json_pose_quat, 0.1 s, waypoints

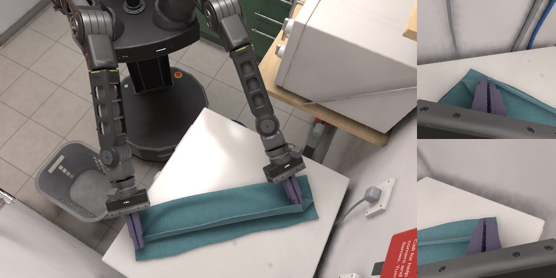R 858 -143 885, 85 0 -53, 0 -100 1, 3. L 871 339 886, 83 18 -53, 22 -98 1, 3. Camera 1028 4 1810, -42 13 -90, 27 96 1
{"right": {"position": [0.858, -0.143, 0.885], "rotation": [0.002, 0.874, 0.002, 0.485], "gripper": 0.003}, "left": {"position": [0.871, 0.339, 0.886], "rotation": [0.051, -0.870, -0.098, -0.480], "gripper": 0.003}}

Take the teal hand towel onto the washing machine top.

{"right": {"position": [0.862, -0.142, 0.885], "gripper": 0.000}, "left": {"position": [0.872, 0.338, 0.886], "rotation": [0.052, -0.869, -0.102, -0.482], "gripper": 0.000}}
